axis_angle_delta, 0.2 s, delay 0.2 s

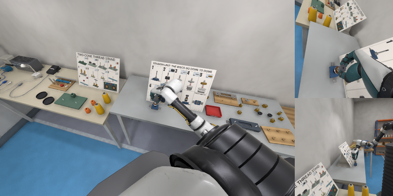R 432 -347 91, 0 -1 -100, 99 14 0, 18, tips 16 30 124, 24 63 125, 7 63 125, -10 43 56, -22 42 51. Base. Head -32 50. Camera 57 -46 688, 54 -34 -77, -53 -85 0

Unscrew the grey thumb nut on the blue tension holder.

position: 0.0 -0.1 0.1; rotation: 0.00 0.00 1.00 16.4; gripper: 0.3; thumb: 0.0 1.9 -0.6; index: -0.2 -1.0 -0.3; middle: -0.1 -1.1 -0.5; ring: 0.0 -0.1 0.0; little: 0.1 0.0 0.0
base: 0.0 0.0 0.0
